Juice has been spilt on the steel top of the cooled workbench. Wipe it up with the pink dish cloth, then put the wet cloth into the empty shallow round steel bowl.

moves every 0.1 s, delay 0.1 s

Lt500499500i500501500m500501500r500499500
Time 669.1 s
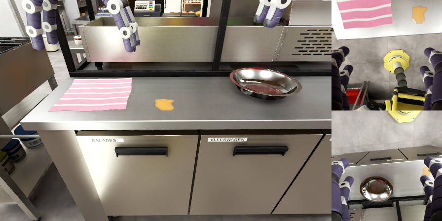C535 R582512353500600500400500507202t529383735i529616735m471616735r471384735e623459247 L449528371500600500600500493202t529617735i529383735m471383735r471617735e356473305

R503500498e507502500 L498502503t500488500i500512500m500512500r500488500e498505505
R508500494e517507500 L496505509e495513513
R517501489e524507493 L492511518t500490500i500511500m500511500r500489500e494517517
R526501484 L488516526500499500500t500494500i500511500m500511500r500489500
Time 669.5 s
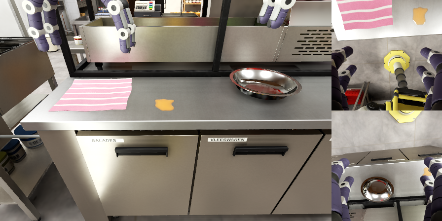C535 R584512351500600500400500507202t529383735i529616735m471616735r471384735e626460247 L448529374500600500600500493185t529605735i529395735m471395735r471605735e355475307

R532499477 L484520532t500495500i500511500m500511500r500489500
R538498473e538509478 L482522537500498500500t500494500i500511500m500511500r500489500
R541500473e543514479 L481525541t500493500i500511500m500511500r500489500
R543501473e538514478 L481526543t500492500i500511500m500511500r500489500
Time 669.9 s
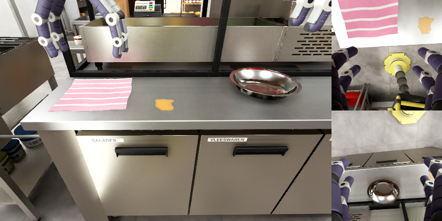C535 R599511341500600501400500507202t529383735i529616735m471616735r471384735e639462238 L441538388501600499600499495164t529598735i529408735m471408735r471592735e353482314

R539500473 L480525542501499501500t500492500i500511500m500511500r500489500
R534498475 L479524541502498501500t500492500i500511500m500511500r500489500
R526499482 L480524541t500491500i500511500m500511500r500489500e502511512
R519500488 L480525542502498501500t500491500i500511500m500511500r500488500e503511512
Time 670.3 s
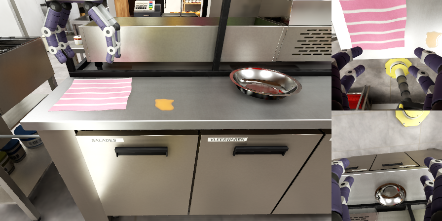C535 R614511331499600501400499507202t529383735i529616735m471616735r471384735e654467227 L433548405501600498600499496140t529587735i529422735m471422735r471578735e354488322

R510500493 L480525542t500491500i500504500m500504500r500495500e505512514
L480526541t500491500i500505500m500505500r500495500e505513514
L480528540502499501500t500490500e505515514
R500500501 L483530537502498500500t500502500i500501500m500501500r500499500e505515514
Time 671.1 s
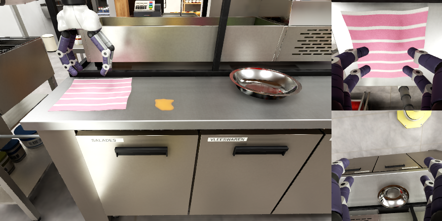C535 R618511328500600500400500507202t529383735i529616735m471616735r471384735e657468224 L418574435500600498600500500107t529569735i529436735m471436735r471563735e358503335

L498533504t500499500i500498500m500498500r500503500
L501523501t500499500i500498500m500498500r500502500
L501512500
hold
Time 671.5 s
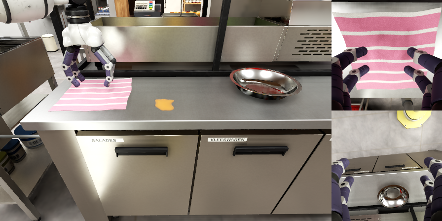C535 R618511328500600500400500507202t529383735i529616735m471616735r471384735e657468224 L418587437500600500600500500109t529568735i529433735m471433735r471567735e355510338

hold
hold
L501501499
L502504496
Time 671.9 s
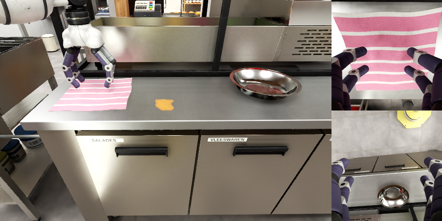C535 R618511328500600500400500507202t529383735i529616735m471616735r471384735e657468224 L418588437500600500600500500110t529568735i529432735m471433735r471567735e354510338

L504507491
L505512489
L504516489e490508499
L502516493e491513502
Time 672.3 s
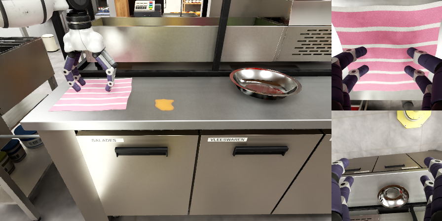C535 R618511328500600500400500507202t529383735i529616735m471616735r471384735e657468224 L419592434500600501600500500110t529568735i529432735m471433735r471567735e352511337

L500512497e493514503
L500507499
hold
hold
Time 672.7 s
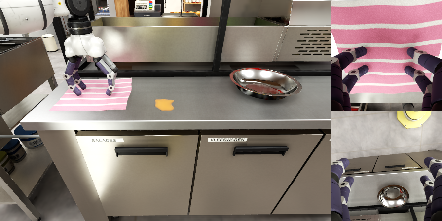C535 R618511328500600500400500507202t529383735i529616735m471616735r471384735e657468225 L420595432500600501600500500110t529568735i529432735m471432734r471567734e349515337

L501503500t500495500i500505500m500505500r500495500
L502502499
Lt500495500i500505500m500505500r500495500
Lt500495500i500505500m500505500r500495500
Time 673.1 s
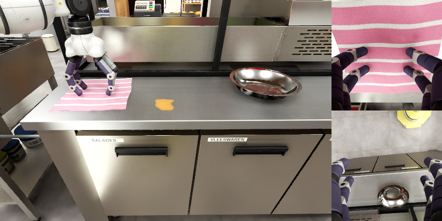C535 R618511328500600500400500507202t529383735i529616735m471616735r471384735e657468224 L420595432500600500600500500103t529564735i529436735m471436734r471564734e349515338

L500502500t500495500i500505500m500505500r500495500
Lt500495500i500505500m500505500r500495500
L501502500t500495500i500505500m500505500r500495500
Lt500495500i500505500m500505500r500495500
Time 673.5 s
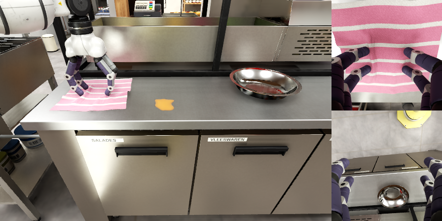C535 R618511328500600500400500507202t529383735i529616735m471616735r471384735e657468224 L420595432500600500600500500092t529558735i529440734m471440734r471559734e349515338

Lt500495500i500505500m500505500r500495500
Lt500495499i500505500m500505500r500495500
L500502500t500494499i500505500m500505500r500495500
Lt500495500i500505500m500505500r500495500
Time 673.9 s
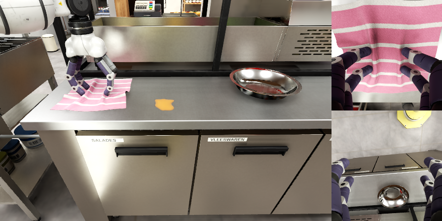C535 R618511328500600500400500507202t529383735i529616735m471616735r471384735e657468224 L420595432500600500600500500080t529551734i529446734m471446734r471554734e349515338

Lt500496500i500505500m500505500r500496500
Lt500496500i500505500m500505500r500496500
Lt500495500i500505500m500504500r500496500
Li500505500m500504500r500496500
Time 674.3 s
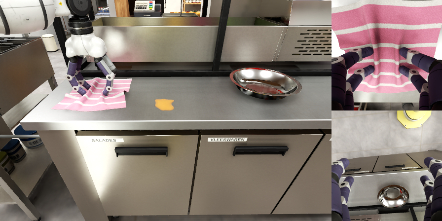C535 R618511328500600500400500507202t529383735i529616735m471616735r471384735e657468224 L421595432500600500600500500069t529546734i529451734m471451734r471549734e349515338

Lt500496500i500505500m500504500r500496500
L502502500t500496500i500505500m500504500r500496500
L508502498t500496500i500505500m500504500r500496500
L517502494t500496500i500505500m500504500r500496500
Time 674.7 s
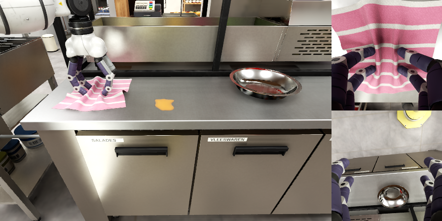C535 R618511328500600500400500507202t529383735i529616735m471616735r471384735e657468224 L421595432500600500600500500058t529540734i529457734m471455734r471545734e350515338

L530502489t500496500i500504500m500504500r500496500
L539502486t500496500i500504500m500504500r500496500
L546502484t500496500i500504500m500498500r500496500e521491507
L548501484t500496501i500504501r500497501e523489507
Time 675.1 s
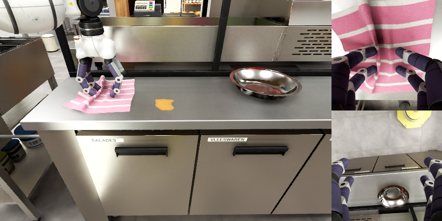C535 R618511328500600500400500507202t529383735i529616735m471616735r471384735e657468225 L434595427499600501600501500048t529535734i529462734m471459734r471539734e354514339

L551501482t500496501i500504501r500497501e525491508
L549501483t500496500i500505500r500497501e525493508
L549502482t500494500i500506500r500496501e526494508
L549501483t500495500i500506500r500496501e527494508
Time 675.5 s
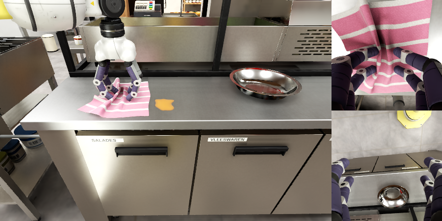C535 R618511328500600500400500507202t529383735i529616735m471616735r471384735e657468225 L455595420499600501600501500037t529529735i529467735m471456734r471534734e364509342

L549501484t500495500i500505500r500496501e529494508
L548502486t500495500i500506500r500495500e531495508
L548501488t500495500i500506500r500496500e531496507
L546501491t500495500i500505499r500496500e533497507
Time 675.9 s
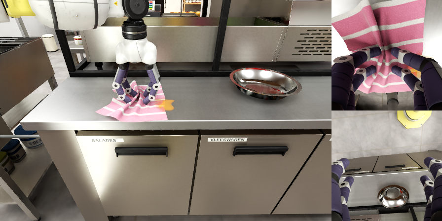C535 R618511328500600500400500507202t529383735i529616735m471616735r471384735e657468225 L475595413499600500600501500022t529521734i529474735m471456734r471526734e377506346

L545501494t500496501i500505500r500496501e534498507
L543501496t500496500i500505500e534500507
L543501498t500496500r500496500e535500506
L541501499t500495500i500505500r500495500
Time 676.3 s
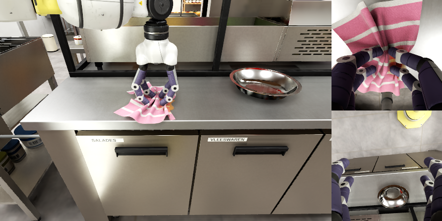C535 R618511328500600500400500507202t529383735i529616735m471616735r471384735e657468225 L494595411499600500600501500010t529515734i529480735m471456734r471521734e392505348

L540501498i500505500r500496500
L536501493t500496500i500505500r500496500
L524501481t500496500i500505500r500496500
L508501471t500495500i500506499r500496500
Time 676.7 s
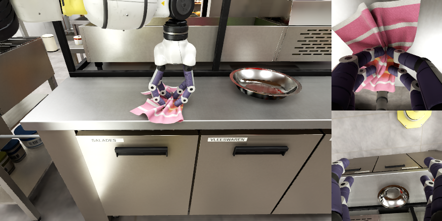C535 R618511328500600500400500507202t529383735i529616735m471616735r471384735e656468224 L509595408499600500600501500001t529510734i529484735m471456734r471516734e406506350

L488502474t500499500i500501500r500496501e476490493
L473502482t500500499i500501499r500496500
L463502492r500495500
L459502499r500495500
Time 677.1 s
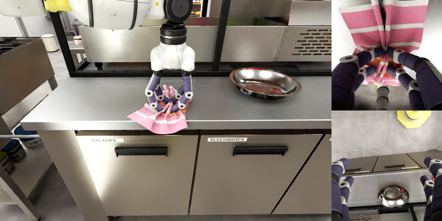C535 R618511328500600500400500507202t529383735i529616735m471616735r471384735e657468225 L504595399500600502600500500002t529511735i529483735m471456734r471511734e399501347

L459501505m500499501
L462501511i500503499m500500501r500499500e473504497
L472502523t500488494i500518492m500517496r500485492e488505500
L486501532t500478489i500533484m500532490r500471483
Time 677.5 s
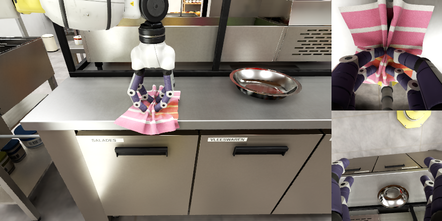C535 R618511328500600500400500507202t529383735i529616735m471616735r471384735e657468224 L488595402501600501600499500001t529511735i529484735m471457734r471507734e385503346

L505502534t500471485i500542478m500539486r500465479
L519501530m500528489r500475484
L531501517i500542478r500475485
L538501507
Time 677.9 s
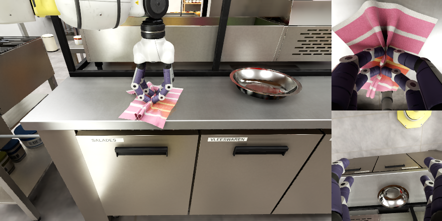C535 R618511328500600500400500507202t529383735i529616735m471616735r471384735e657468224 L491595414501600499600499500000t529509734i529484734m471470731r471496728e391507349

L541501501e539497503
L539501497
L532501487
R500501500 L519501477
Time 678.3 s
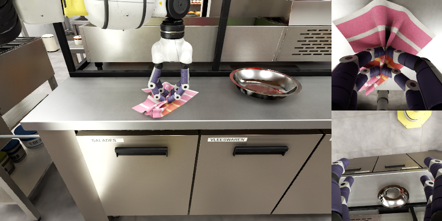C535 R618511328500600500400500507202t529383735i529616735m471616735r471384735e656468225 L507595414499600499600501500000t529509734i529484734m471470731r471496728e407507351

L502501472
L484501475
L470501485
L462500495e462498495
